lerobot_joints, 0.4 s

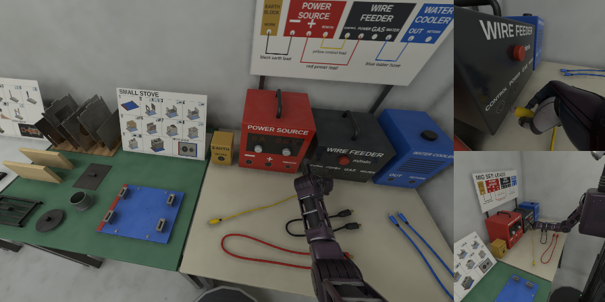R joints 21 11 -8 69 -33 -64 121, 584 -310 54, 62 -2 -79, -4 -100 -1, 6, tips 13 26 104, 13 51 106, 6 38 53, -8 36 47, -18 35 43. Torso joints 832. Base. Head 7 48. Camera 130 7 701, 66 8 -75, 12 -99 0
{"j1.pos": 21.4, "j2.pos": 10.7, "j3.pos": -7.7, "j4.pos": 68.7, "j5.pos": -33.3, "j6.pos": -63.6, "j7.pos": 120.7, "grip.pos": 7, "thumb_x.pos": 13.3, "thumb_y.pos": 25.9, "thumb_z.pos": 104.1, "index_x.pos": 12.9, "index_y.pos": 50.9, "index_z.pos": 105.5, "middle_x.pos": 5.7, "middle_y.pos": 37.5, "middle_z.pos": 53.0, "ring_x.pos": -8.2, "ring_y.pos": 35.7, "ring_z.pos": 47.3, "little_x.pos": -18.2, "little_y.pos": 35.0, "little_z.pos": 43.0, "t1.pos": 831.8, "forward.pos": 0.0, "left.pos": 0.0, "turn_left.pos": 0.0, "pan.pos": 6.8, "tilt.pos": 48.3}

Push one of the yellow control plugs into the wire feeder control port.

{"j1.pos": 22.9, "j2.pos": 10.2, "j3.pos": -8.0, "j4.pos": 66.3, "j5.pos": -34.2, "j6.pos": -63.4, "j7.pos": 121.9, "grip.pos": 0, "thumb_x.pos": 13.3, "thumb_y.pos": 31.9, "thumb_z.pos": 103.1, "index_x.pos": 13.9, "index_y.pos": 43.9, "index_z.pos": 103.5, "middle_x.pos": 5.6, "middle_y.pos": 37.7, "middle_z.pos": 53.4, "ring_x.pos": -8.2, "ring_y.pos": 35.7, "ring_z.pos": 47.1, "little_x.pos": -18.0, "little_y.pos": 35.0, "little_z.pos": 43.5, "t1.pos": 832.0, "forward.pos": 0.0, "left.pos": -0.1, "turn_left.pos": 0.0, "pan.pos": 6.8, "tilt.pos": 48.3}
